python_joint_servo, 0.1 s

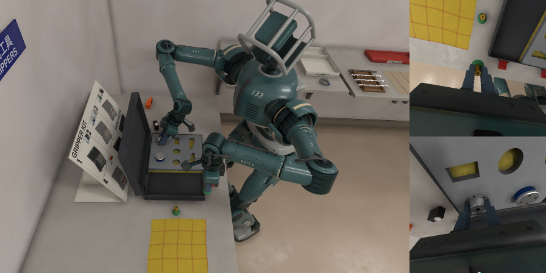R joints 97 31 -109 118 -116 82 113, 445 -118 46, 39 -15 -91, 38 93 1, 30. L joints 122 56 -115 111 107 -86 26, 419 256 162, 0 0 -100, -42 -91 0, 14. Torso joints 319. Base. Camera 762 738 999, -38 -60 -71, -89 45 9
right.servo_j([1.692, 0.540, -1.906, 2.055, -2.023, 1.431, 1.979])
right.gripper.move(0.030)
left.servo_j([2.123, 0.977, -2.003, 1.939, 1.863, -1.504, 0.452])
left.gripper.move(0.014)
torso.move(0.319)
base.move(0.000, 0.000, 0.000)

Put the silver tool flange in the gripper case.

right.gripper.move(0.045)
left.gripper.move(0.009)
